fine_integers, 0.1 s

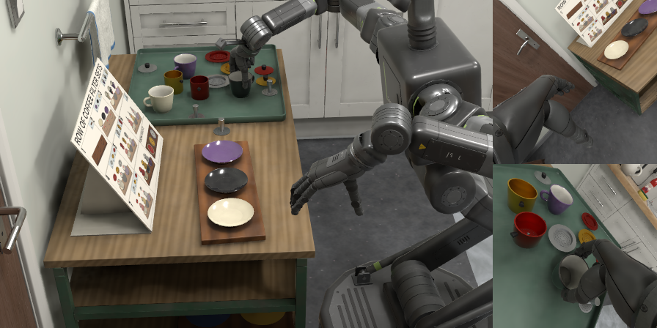R 439 -495 61, 0 0 -100, 25 -97 0, 64, tips 15 7 124, 24 87 125, 6 87 125, -9 40 62, -20 39 56. L 353 418 243, 0 0 -100, -94 34 0, 96, tips 15 12 123, 21 -106 124, 4 -106 125, -13 -107 122, -28 -104 102. Base. Camera 606 1528 1099, -7 -83 -56, -99 10 -2
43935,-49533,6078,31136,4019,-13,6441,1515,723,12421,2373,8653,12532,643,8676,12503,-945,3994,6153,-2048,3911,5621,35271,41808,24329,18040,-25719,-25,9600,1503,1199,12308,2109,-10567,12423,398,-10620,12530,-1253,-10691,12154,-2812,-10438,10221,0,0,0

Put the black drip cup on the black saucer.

43900,-49269,7799,31101,4291,-15,4990,1591,2355,12326,2296,7681,12529,639,7802,12401,-945,3994,5853,-2002,3990,5470,35256,41816,24331,18035,-25711,-17,9600,1502,1198,12309,2111,-10566,12424,395,-10620,12530,-1256,-10690,12154,-2814,-10437,10222,-1,-19,-1
